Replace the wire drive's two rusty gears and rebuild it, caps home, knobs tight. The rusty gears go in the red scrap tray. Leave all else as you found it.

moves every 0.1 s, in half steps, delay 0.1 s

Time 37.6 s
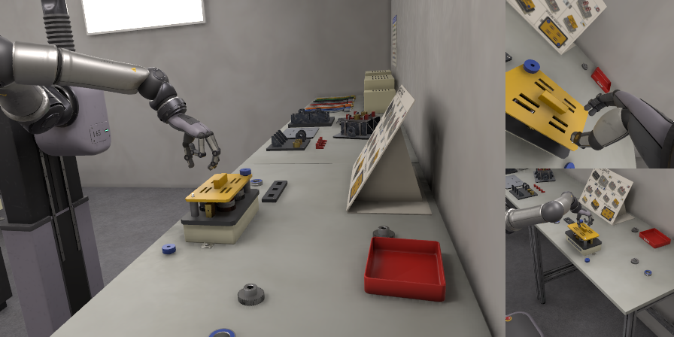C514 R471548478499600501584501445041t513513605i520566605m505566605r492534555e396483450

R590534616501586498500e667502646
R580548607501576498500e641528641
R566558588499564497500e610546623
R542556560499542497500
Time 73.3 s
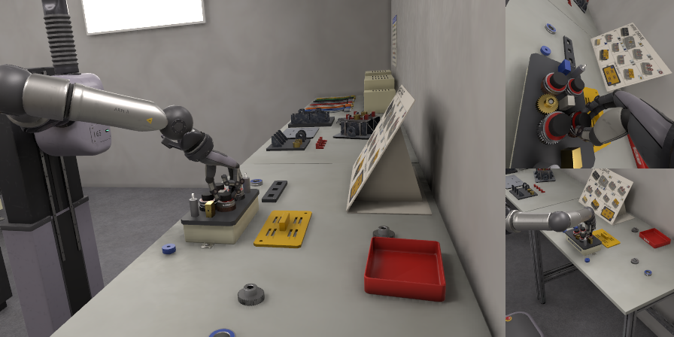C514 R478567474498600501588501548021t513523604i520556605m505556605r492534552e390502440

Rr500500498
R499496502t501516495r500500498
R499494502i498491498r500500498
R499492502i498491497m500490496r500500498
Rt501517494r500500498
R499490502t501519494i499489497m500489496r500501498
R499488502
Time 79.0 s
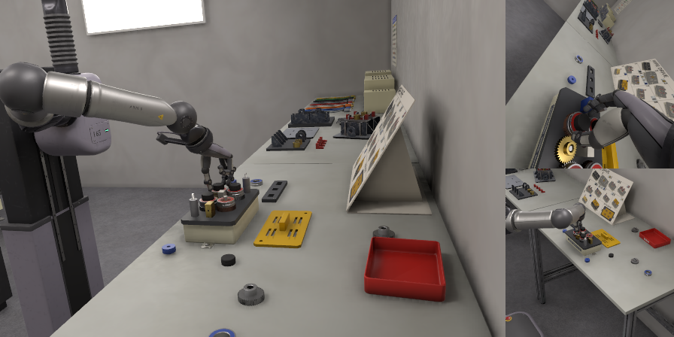C514 R473566495499600500568501573037t512514605i520564605m505564606r492534555e396501443

R499500502
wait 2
R499502502
hold
R500502500
hold
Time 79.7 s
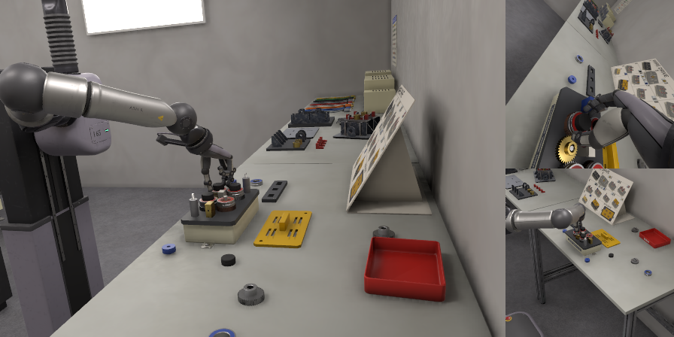C514 R473567494499600500568501573037t512514605i520564605m505564606r492534555e396501443

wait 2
Rt500505500i500496500m500495500
Ri500495500m500494500
Rt500505500i500495500m500494500
Rt500505500i500495500m500494500
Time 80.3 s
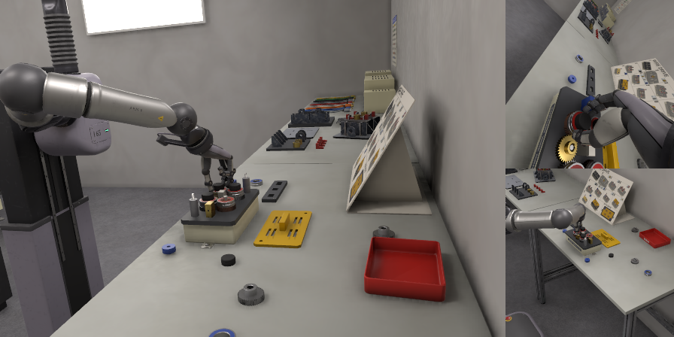C514 R473567494499600500569501573029t512518605i520560605m505560606r492534555e396501443

Rt500504500i500495500m500499499
Rt501500500i500495500
Rt500502500i500499500m500497499
Rt501510498i499496499m500493499r500500499
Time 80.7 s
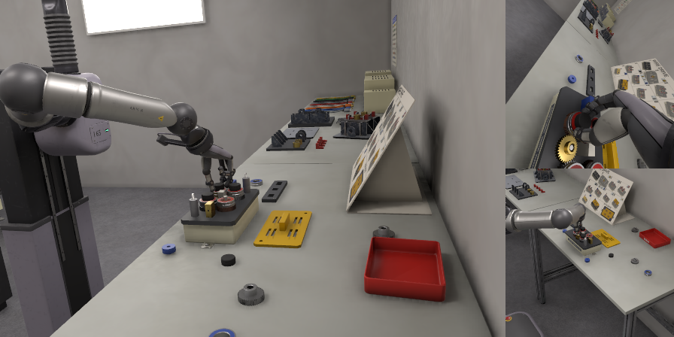C514 R473567494499600500568501573025t513520605i520556606m505558605r492534555e396501443

Rt501517496i499493498m500491498r500500497
Rt501514496m500494498
R498498503t502515495i499492497m500493497
R498496503r500500498
R498492503r500500498
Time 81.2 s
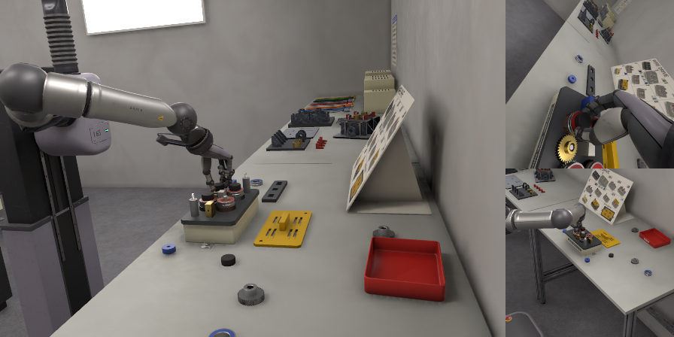C514 R473567494499600500568501573021t512522604i520556605m505555605r492534552e396501443

R496490502t502516495m500493497r500500498
R496488502t502518495i498491498m500492497r500500498
Rt503520494i498489497m500490496r500500498
R498488503r500501498
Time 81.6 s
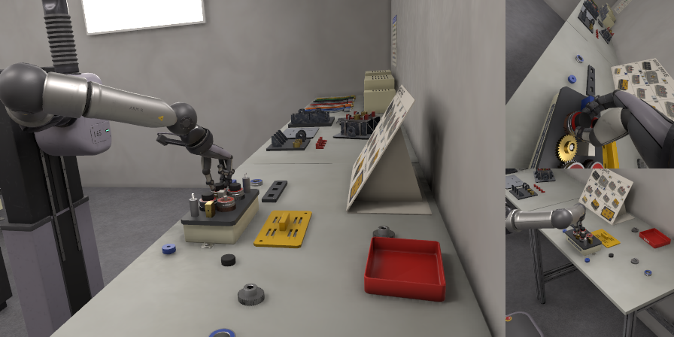C514 R473566494498600500568501573021t512522604i520556605m505556605r492534550e395501443

hold
R499496502r500501499
hold
hold
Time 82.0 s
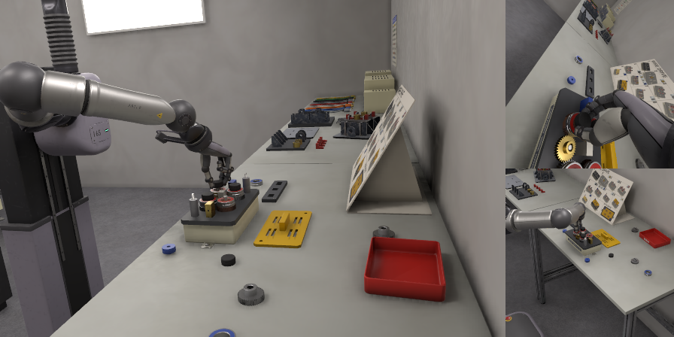C514 R472565494499600500568501573021t513522604i520556605m505555605r492535548e395501443

Rr500501499
hold
R499490504t501517495i499491497m499492497
R498472506500498500500t501514496i499492498m499493498
R495464525500494500500t500513497i499493498m500494498
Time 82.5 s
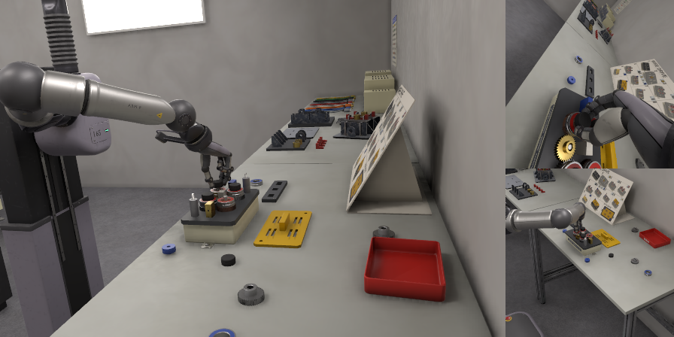C514 R472565494499600500569501573021t513522604i520556605m505555605r492536547e395501443

R490472554500488500500t500512497m500495498
R483494583500482500500t500511497e531490518
R477518605500478500500i499494498e544494525
R475540611500478500500t501510498e555498533
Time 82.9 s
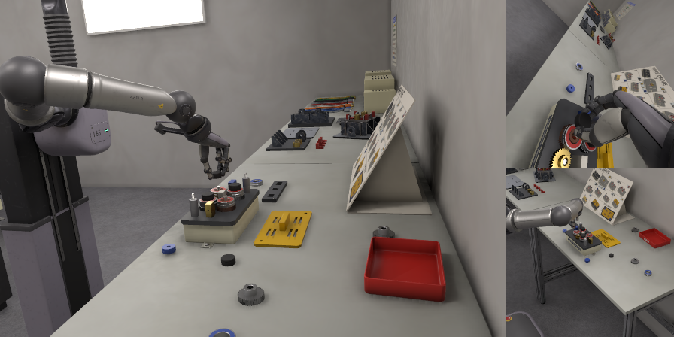C514 R471561503499600500563500577021t512522604i520556605m505555605r492536547e399498445

R475558611500478500500i500495499m500496499e565506539
R481576600500478500500
R485592586500476500500
R490594565502480501500
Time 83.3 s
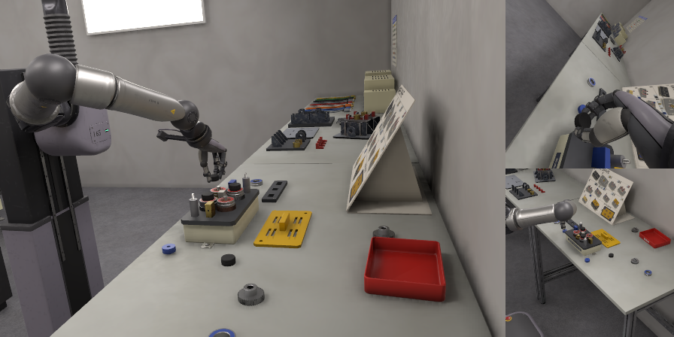C514 R467571521498600500553501585022t512522604i520556605m505555605r492536547e410500452

R492584540502484501500t501509498m500495498
R495564521
R496544509
R498526503
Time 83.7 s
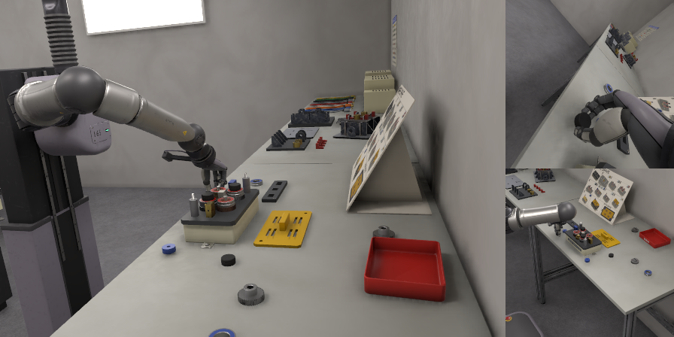C514 R466583527498600500545501589022t513522604i521556605m505555605r492536547e415505456

hold
hold
hold
R500504500t500505499i499498499m500498499
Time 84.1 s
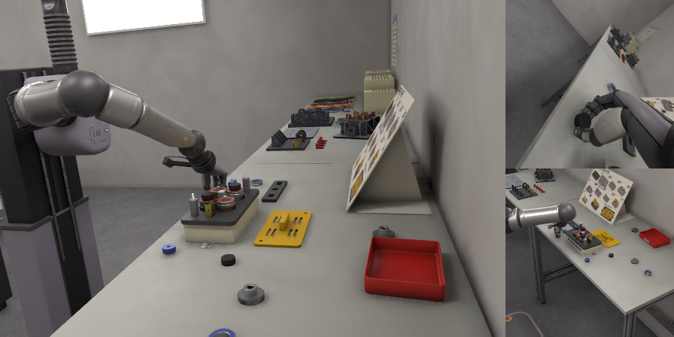C514 R466586528498600500545500589022t512521604i521556605m505555605r492536547e416506457

R500502500t501500500i500500501m500499500
R500500500t500498500i500502500m500501500
R500494500t500497500i500503500m500503500
R499470497498498499500t500497500i500505500m500504500
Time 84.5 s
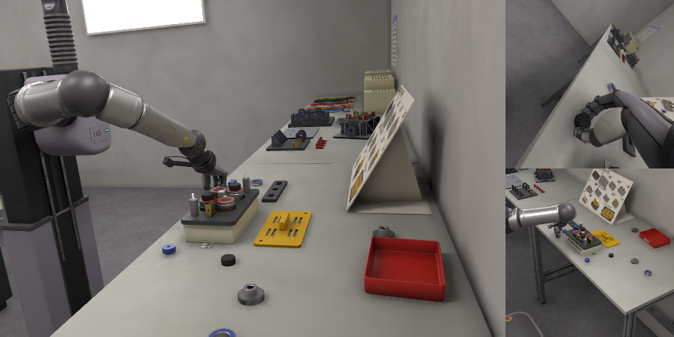C514 R466586528498600500545500589024t513520605i520556606m505556605r492536547e416506457

R501438491t500492500i500508500m500509500r500499502e478482483
R505410472500494500500t500491500i500510500m500511500r500499504
R510400449500492500500r500499504
R517404425500490500500r500499505
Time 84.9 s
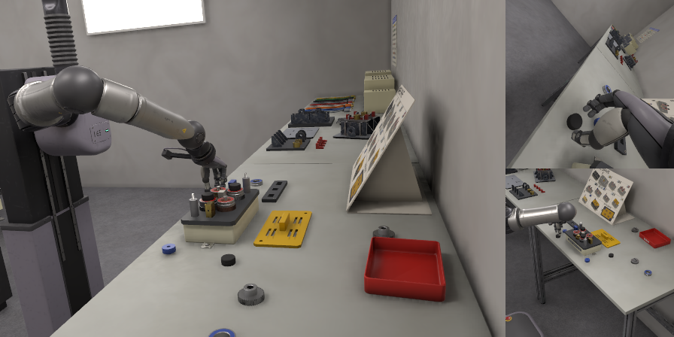C514 R466578526498600500544501590039t513513605i520565606m505565605r492535549e413504454

R522418406500490500500m500501500r500499504
R522434392500488500500r500499504
R521450384500488500500
R522464378500488500500
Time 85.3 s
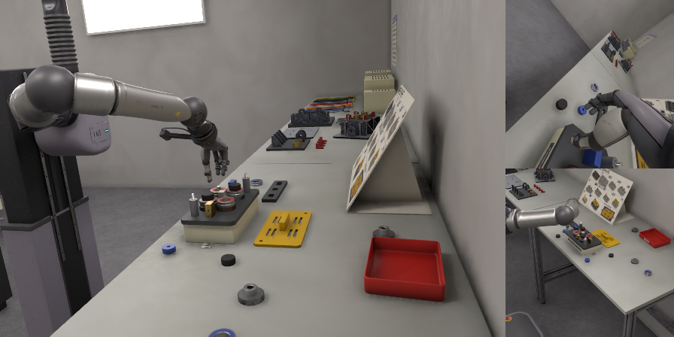C514 R470563509499600500538501593047t512510604i520569605m505569605r492534555e402504446

R525474374500490500500e472520481
R526484375500488500500e488522489
R527494381499490502500e498520496
R523506398499490502500
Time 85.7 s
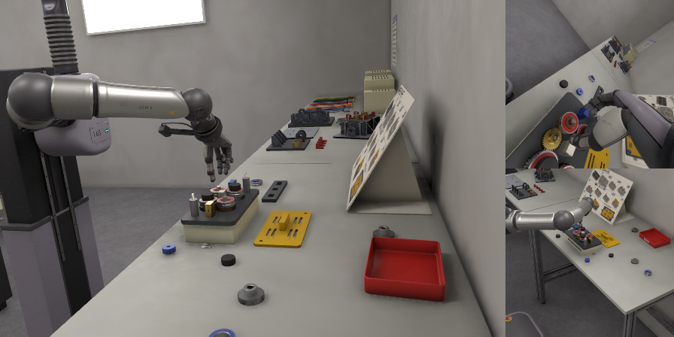C514 R474559491499600500533500595047t512509604i520569605m505569605r492534555e399506444

R519514421
R512512453498496499500
R507506478498498499500
hold
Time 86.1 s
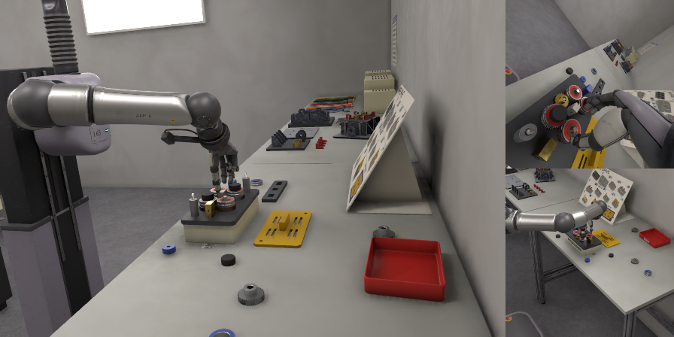C514 R477561475498600500528500596047t512509604i520569605m505569605r492534555e401509444

hold
hold
hold
Rt500498500i499503500m500496499
R498498503t500492501i497510501m499485491
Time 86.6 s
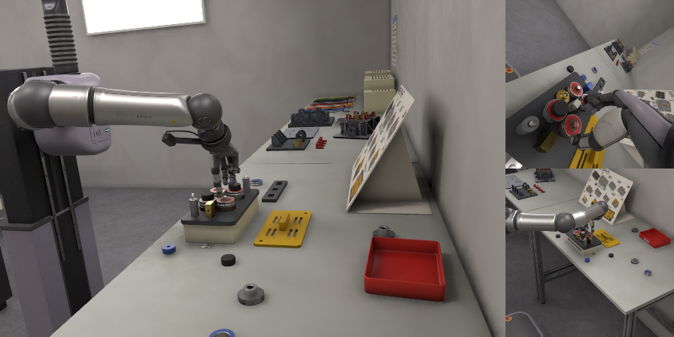C514 R478561475498600500528501596047t512509604i520569605m505568605r492534555e401509444

Rt500485500i495516500m499473477
Rt500483499i494516498m500473466
Rt500488498m501484468
Rm501495484
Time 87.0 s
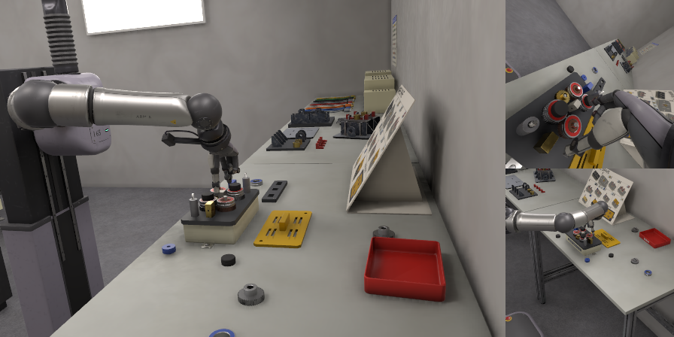C514 R478561475498600500528501596058t512492604i514588604m505537571r492534555e401509444

Rm501499492
Rm500500496
Rt500508501i499496501
R499500502t500516501i499488501
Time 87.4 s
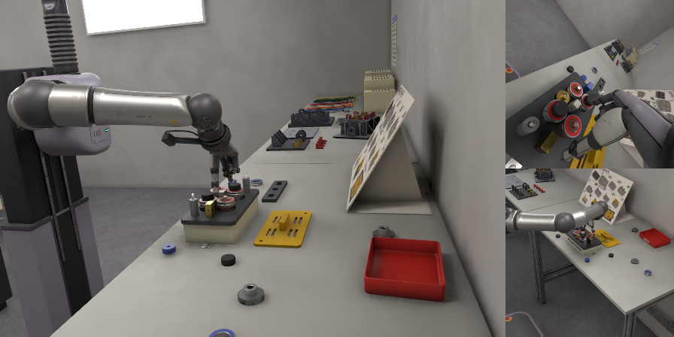C514 R478561475498600500528501596058t512492604i513588604m505537563r492534555e401509444

R500502500
Rt500511500i500488500
Ri500495500
Rt500504500i500495500
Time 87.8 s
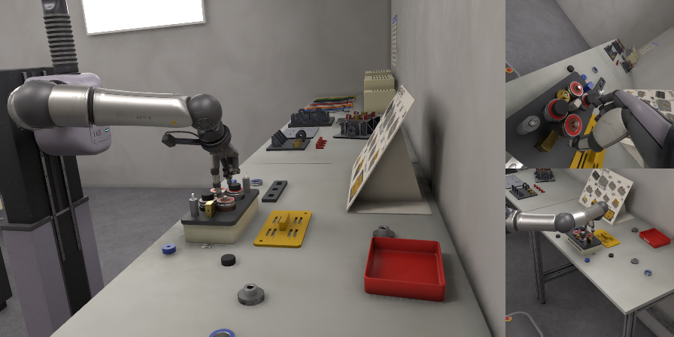C514 R478561474498600500528501596036t512506605i513574605m505537562r492534555e401509444

R499502502t500503500i500498500
R499514502t500507500i500494500m500500499r500500499
R500526500t500501500i500498500m500499500r500501500
R499534502t500505500i500493500m500500499r500500499
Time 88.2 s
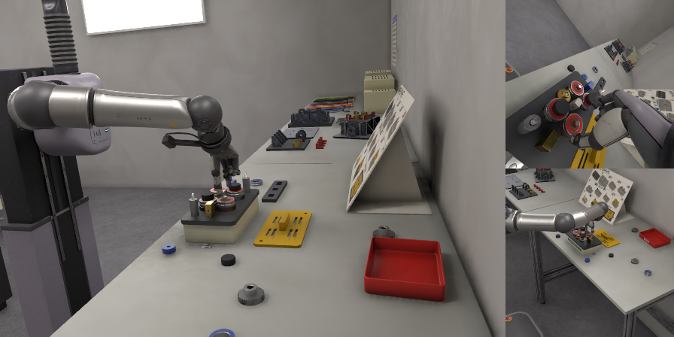C514 R478563474498600500528501596028t512512605i513569605m505537562r492534555e401510444

R499534502t500497500i500501500m500500501r500500501
R499530502i500501500
R501524503t500497500
R501514503
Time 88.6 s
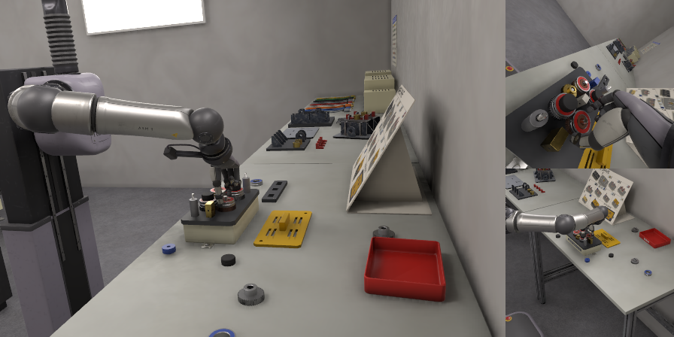C514 R478569474498600500528501596030t512510605i513569605m505537563r492534556e402512445

hold
R499502502
hold
hold
hold
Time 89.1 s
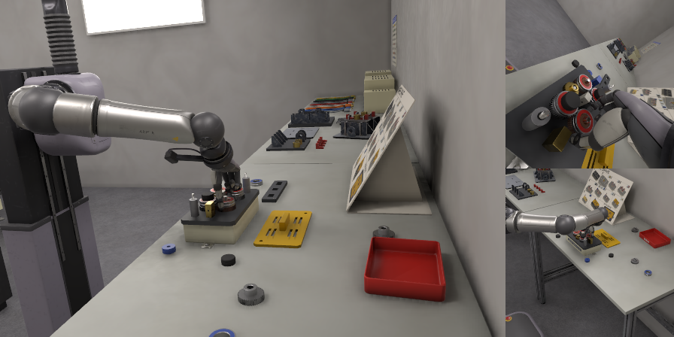C514 R478570474498600500528501596030t512510605i513569605m505537563r492534556e402512445

Rt500505500i500495500
hold
Rt500505500i500495500
Rt500504500
Rt500501500i500499500
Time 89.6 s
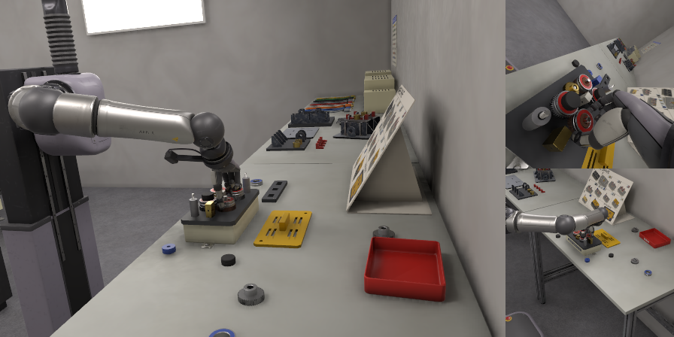C514 R478570474498600500528501596024t512514605i512565605m505537563r492534556e402512445

Rt501504499i501495499m500500499r500500499
Rt501506499i501493499m500500497r500500497
Rt500504499i500495499
Rt500505500i500495500m500500497
Rm500500497r500500498
R499490502r500500498
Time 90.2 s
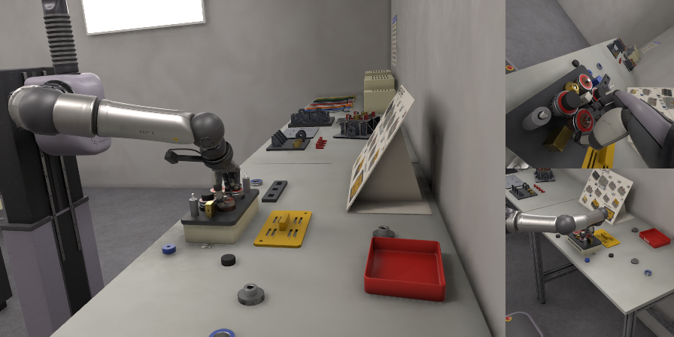C514 R478570474498600500528501596023t513515604i512564605m505537560r492534553e402512445

R499476502m500500498
R499458502i501494499r500501498
R499440502t500506499m500500499
R493438488500504500500m500500499
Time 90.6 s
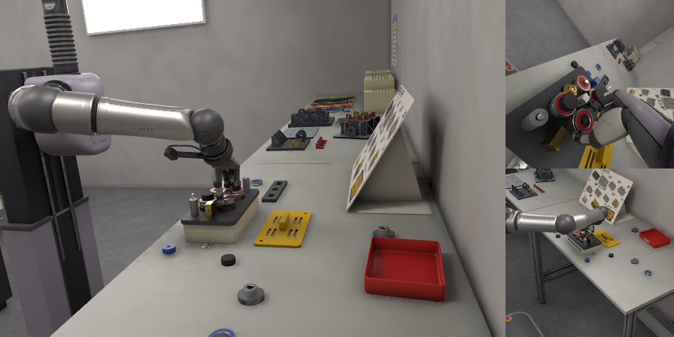C514 R478566474498600500528501596023t513515605i513563606m505537557r492534550e401510444

R483448464500510500500t500507499i500494499r500501499
R468472433500516500500t501508499i501493499m500501498e454500476
R455496407500520500500t501509499i501492499r500501498
R449518390500524500500m500500498
